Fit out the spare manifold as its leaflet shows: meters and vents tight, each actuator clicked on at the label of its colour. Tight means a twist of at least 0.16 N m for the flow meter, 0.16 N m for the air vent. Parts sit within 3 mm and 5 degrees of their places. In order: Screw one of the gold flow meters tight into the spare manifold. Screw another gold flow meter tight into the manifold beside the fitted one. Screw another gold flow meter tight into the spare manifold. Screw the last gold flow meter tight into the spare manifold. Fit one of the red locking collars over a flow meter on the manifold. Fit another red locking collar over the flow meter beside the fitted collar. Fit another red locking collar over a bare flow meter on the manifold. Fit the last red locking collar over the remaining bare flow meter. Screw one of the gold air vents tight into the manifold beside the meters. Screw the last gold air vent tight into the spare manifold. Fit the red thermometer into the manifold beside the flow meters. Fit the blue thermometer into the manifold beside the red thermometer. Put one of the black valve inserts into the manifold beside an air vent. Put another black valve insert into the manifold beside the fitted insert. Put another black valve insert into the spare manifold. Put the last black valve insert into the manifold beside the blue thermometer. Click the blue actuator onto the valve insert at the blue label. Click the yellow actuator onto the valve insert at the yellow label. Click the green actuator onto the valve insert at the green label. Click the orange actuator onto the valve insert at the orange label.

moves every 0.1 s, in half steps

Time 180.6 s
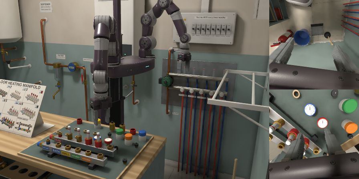C516 R468629536499600499583501555050e467511569 L591594673500600500565500576094e557478690

R590528596503466499500
R590536596501466498500
R591540594501466498500
R593546594501466498500
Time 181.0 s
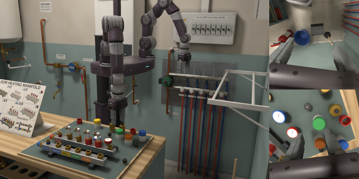C516 R487637555499600500567501574050e481512573 L591594673500600500565500576094e557478690

R590550591501468498505
R578550578501472498500e570544535 Le500498500
R562546562500478500497
R543536539500486500500
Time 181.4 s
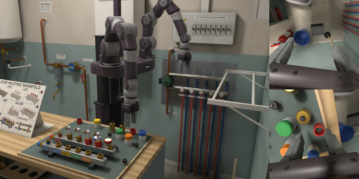C516 R502647570500600500553500585052e496520578 L591594674500600500565500576094e557478690

R523526524500492500500
R509518510
R503510503498498499500
Re485512529
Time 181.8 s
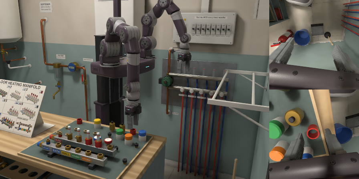C516 R504651572500600500551500586052e500524579 L591594673500600500565500576094e557478690

Re485508529
hold
R499500502
Re483506528
Re483506528
Re483504528
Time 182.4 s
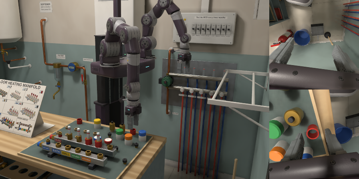C516 R504651572500600500550500586052e500524579 L591594673500600500565500576094e557478690

Re483504528
R498498499
Re481506527
Re483506528
Re483506528
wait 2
